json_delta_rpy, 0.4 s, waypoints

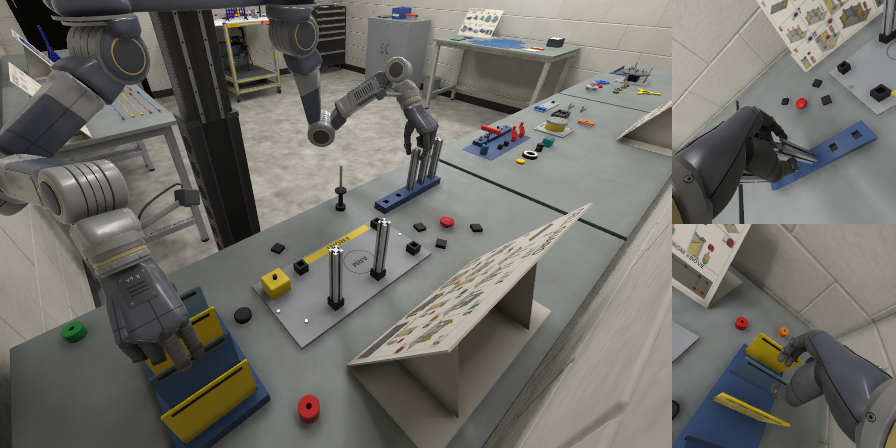R 553 -319 158, -1 0 -100, 100 0 -1, 34, tips 15 22 124, 23 71 126, 6 71 125, -10 40 66, -21 40 59. L 366 428 149, 0 0 -100, -100 -1 0, 18, tips 15 -24 124, 16 -70 125, 6 -44 74, -10 -40 66, -21 -39 60. Base. Camera 875 -306 568, -60 50 -63, 64 77 0

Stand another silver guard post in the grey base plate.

{"right": {"position": {"x": 0.0, "y": 0.2, "z": 0.1}, "grip": 0.36, "thumb": {"thumb_x": 0.1, "thumb_y": 0.0, "thumb_z": 0.0}, "index": {"index_x": -0.1, "index_y": 0.7, "index_z": 0.0}, "middle": {"middle_x": 0.0, "middle_y": 0.1, "middle_z": 0.0}, "ring": {"ring_x": 0.0, "ring_y": 0.0, "ring_z": 0.1}, "little": {"little_x": 0.3, "little_y": 0.0, "little_z": 0.1}}, "left": {"position": {"x": 0.3, "y": 1.0, "z": -1.1}, "grip": 0.11, "thumb": {"thumb_x": 0.0, "thumb_y": -4.9, "thumb_z": 0.0}, "index": {"index_x": 0.0, "index_y": 5.0, "index_z": 0.0}, "middle": {"middle_x": 0.0, "middle_y": 0.0, "middle_z": 0.5}, "ring": {"ring_x": 0.0, "ring_y": 0.0, "ring_z": 0.4}, "little": {"little_x": 0.6, "little_y": -0.1, "little_z": -0.1}}, "base": {"forward": -0.3, "left": 0.1, "turn_left": 0.0}}
